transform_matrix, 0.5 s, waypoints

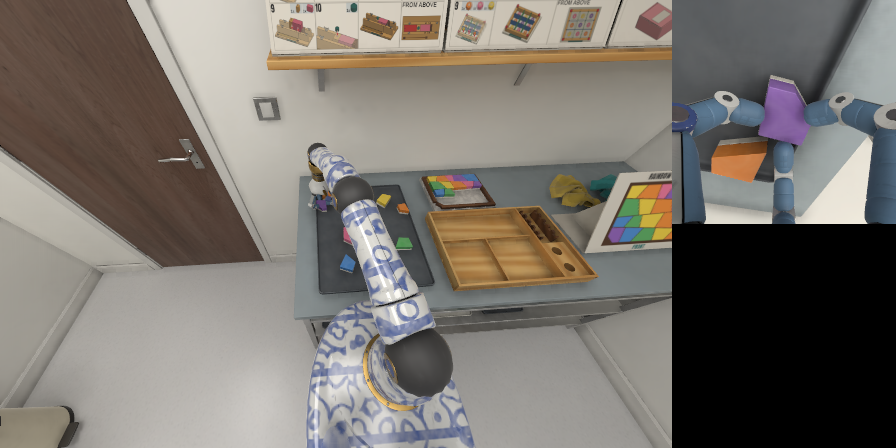R 679 167 27, 0 0 -100, 20 98 0, 36, tips 0 -26 133, 22 13 132, -22 13 133. Base. Camera 15 146 745, 61 -4 -79, -6 -100 0
matrix: -0.979 0.203 -0.003 0.679 0.203 0.979 0.001 0.167 0.003 0.001 -1.000 0.027; gripper: 0.036; thumb: 0.000 -0.026 0.133; index: 0.022 0.013 0.132; middle: -0.022 0.013 0.133
base: 0.000 0.000 0.000

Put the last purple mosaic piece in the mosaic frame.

matrix: -0.979 0.202 -0.002 0.679 0.202 0.979 0.002 0.157 0.002 0.001 -1.000 0.072; gripper: 0.021; thumb: 0.000 -0.017 0.128; index: 0.011 0.006 0.126; middle: -0.010 0.007 0.125
